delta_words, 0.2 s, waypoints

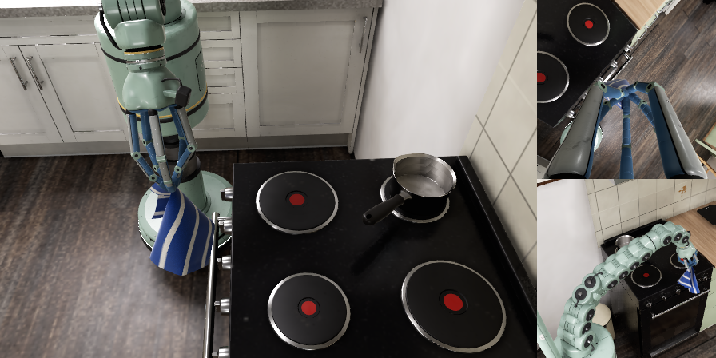R -172 547 509, 9 92 -38, -98 15 13, 0, tips 0 -1 191, 6 -2 193, 2 3 194, -4 6 189, -7 -2 191. Camera 1698, -1 73 69, 100 1 0

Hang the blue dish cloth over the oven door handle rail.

R right 0 open 83t500542471i442519454m464451453r530458465l553517460
